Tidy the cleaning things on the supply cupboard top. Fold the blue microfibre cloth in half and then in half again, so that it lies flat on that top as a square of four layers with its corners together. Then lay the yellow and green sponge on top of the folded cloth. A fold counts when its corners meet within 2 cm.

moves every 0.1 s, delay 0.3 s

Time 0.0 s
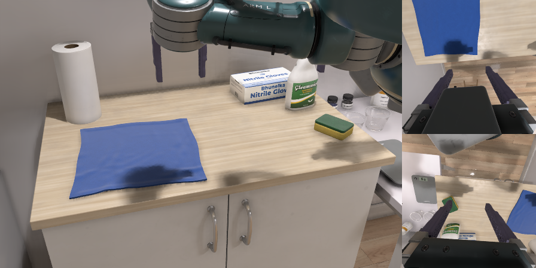C530 R582584464500600500403500474080e636537470 L492580443500600500597500526080e496535390

hold
L500504502500498500500
L499511506501494501500
L498521512502490502500
L498528516503487503500
L498533519503484503500
L497536520504482503500
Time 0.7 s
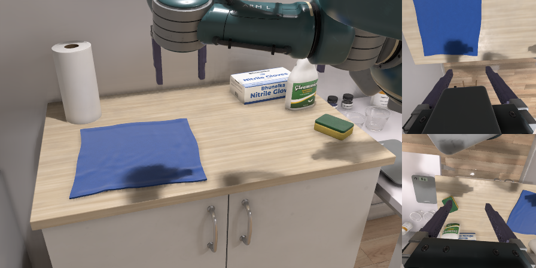C530 R582584464500600500403500474080e636537470 L492583445499600501595501530080e496535390

L497538522504481504500
L497539522505481504500
L497539523505481504500
L496538522505481504500
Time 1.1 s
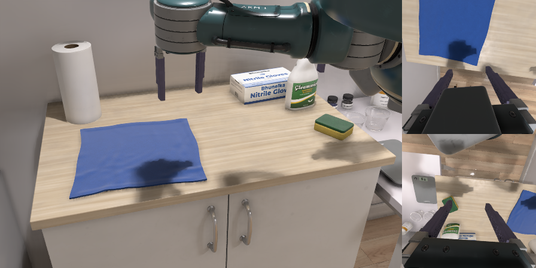C530 R582584464500600500403500474080e636537470 L491595452495600504587503549080e496538393

L497539522504481504500
L497539522505481504500
L497539522505481504500e509513524
L496538522505481504500e512514527
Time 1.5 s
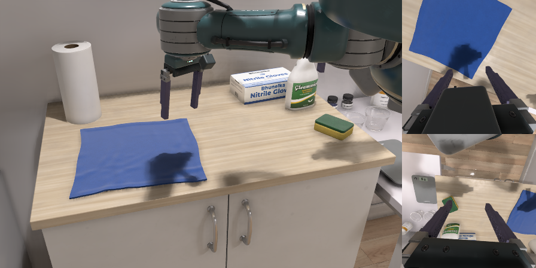C530 R582584464500600500403500474080e636537470 L490610460488599507572504569080e497542400

L496536522504481504500
L497534520504483503500
L498529517504485503500
L498523514503489502500
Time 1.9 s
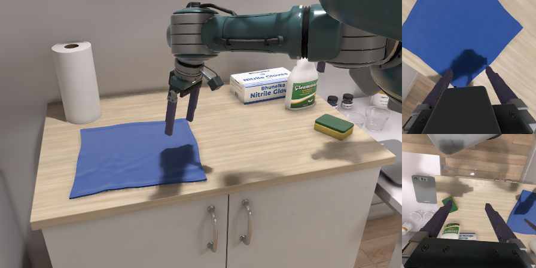C530 R582584464500600500403500474080e636537470 L489624468482598508553503585080e501547409

L498514509502493502500
L499507505
L500502501501499501500
L500500500
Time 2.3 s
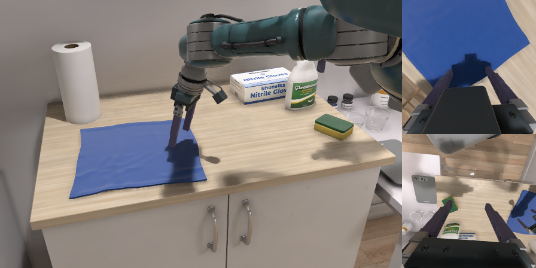C530 R582584464500600500403500474080e636537470 L488635474477597508537501593080e507554418

hold
L499502501
L500511502
L500520502
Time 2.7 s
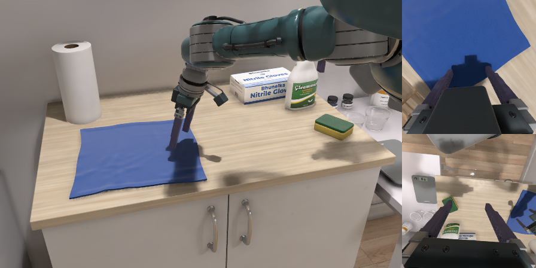C530 R582584464500600500403500474080e636537470 L488636475476597509535500594080e508555419

L500522501
L500519501
L500513501
L500508500
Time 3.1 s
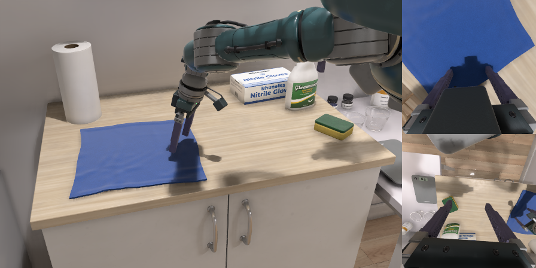C530 R582584464500600500403500474080e636537470 L488641475476597509535500594080e510557421

L500504500
hold
hold
L501502500
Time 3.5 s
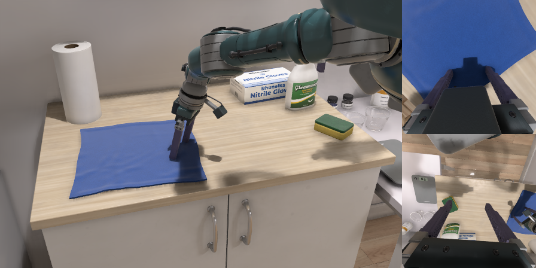C530 R582584464500600500403500474080e636537470 L488645475476597509535500594080e513560422

L506502501
L512502502
L521502505
L527502506
L531502507
L532502507e505498508
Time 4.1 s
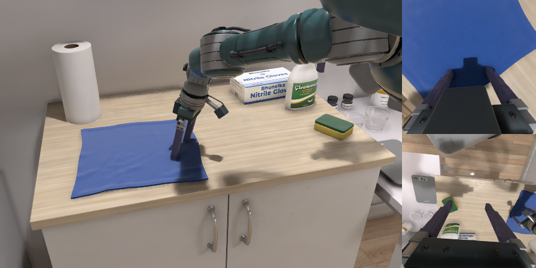C530 R582584464500600500403500474080e636537470 L489645476476597509535500594080e513561423

L530502506
L526502506
L517502503
hold
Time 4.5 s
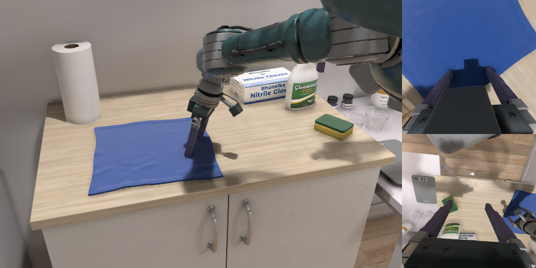C530 R582584464500600500403500474080e636537470 L499645479476597509535500594080e514560424

hold
hold
R503506500500504500464 L509502501
R505512500499508500500e508503502 L517502503
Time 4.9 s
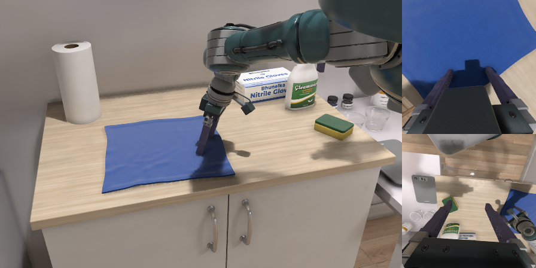C530 R582584464500600500403500474080e636537470 L505645480476597509535500594080e516560426

R508519500499512500500e512503503 L527502506
R510523501498515500500e514505503 L531502507
R511528501498518500500 L536502508
R512530501498520500500 L538502509
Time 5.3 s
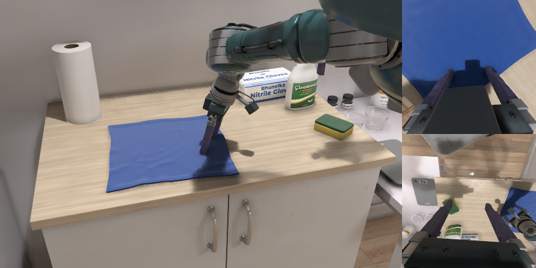C530 R583587464500600499402500480080e637538470 L509645481476597509535500594080e517560427

R512531501498520500500 L541502509
R512531501498520501500 L541502509
R512531501498520501500 L541502509
R512530501498520500500 L541502509
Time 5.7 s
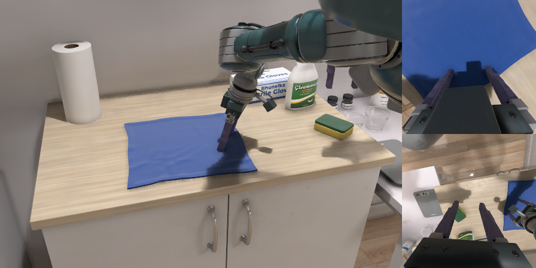C530 R587597465499600497400499504045e642541471 L521645485476597509535500594080e522561431

R512530501498521500500 L541502510
R512530501498520500500 L540502509e533502513
R512529501499519501500 L538502509
R511526501499517500500 L534502508
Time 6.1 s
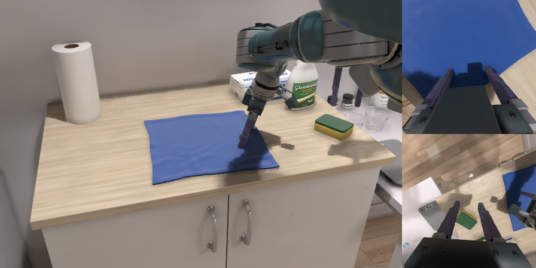C530 R591609465498600495404499529044e648548471 L536645489476597509535500594080e530562436

R508521500499514500500 L528502506
R506515500499510500500 L521502504
L512502501
R502503500500502500500 L506502500
